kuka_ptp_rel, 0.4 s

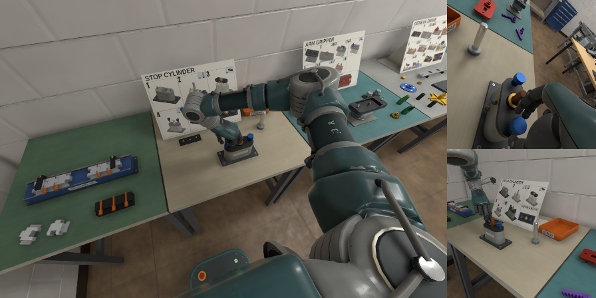R joints 84 32 -106 89 77 -107 168, 512 -189 122, -1 0 -100, -33 -95 0, 33, tips 15 23 124, 24 70 125, 6 71 125, -10 41 66, -22 39 60. Torso joints 811. Base. Head -20 55. Camera 122 -28 672, 54 -20 -82, -34 -94 0

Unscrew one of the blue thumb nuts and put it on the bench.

GRIP(20.8)
SET_thumb({thumb_x 0.5, thumb_y 6.8, thumb_z 0.0})
SET_index({index_x -0.1, index_y -7.4, index_z 0.0})
SET_middle({middle_x 0.0, middle_y -8.7, middle_z 0.0})
